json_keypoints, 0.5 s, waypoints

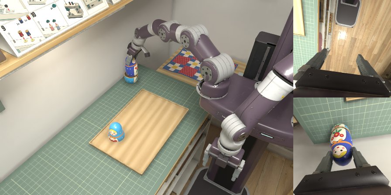R -151 -771 168, 2 -35 -93, 100 5 0, 60. L 348 -29 299, 0 0 -100, 0 100 0, 94. Base. Camera 862 0 1071, -60 -39 -69, -55 84 0
{"right": {"points": [-153.5, -728.8, 280.7, -191.4, -773.3, 168.4, -111.1, -769.5, 168.6]}, "left": {"points": [347.7, -29.5, 418.8, 347.7, 27.8, 298.9, 347.6, -86.2, 298.7]}, "base": [0.0, 0.0, 0.000]}

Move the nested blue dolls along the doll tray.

{"right": {"points": [-153.8, -714.7, 266.4, -187.1, -770.5, 159.3, -115.5, -767.1, 159.3]}, "left": {"points": [348.0, -29.2, 418.8, 347.8, 28.1, 298.9, 347.8, -85.9, 298.7]}, "base": [0.0, -0.1, 0.000]}
